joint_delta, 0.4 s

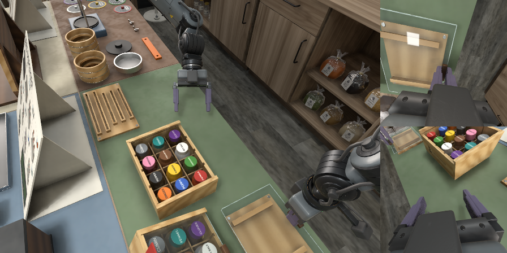R joints -14 32 -82 89 54 -14 27, 183 -95 848, 72 25 -64, 33 -94 0, 94. L joints 39 32 -74 64 -55 -30 -29, 438 250 836, 0 0 -100, -71 70 -1, 12. Torso joints 653. Base. Camera 711 61 1415, -61 -19 -77, -31 95 1

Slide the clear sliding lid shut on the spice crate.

L501504502507495498504496 B500500500
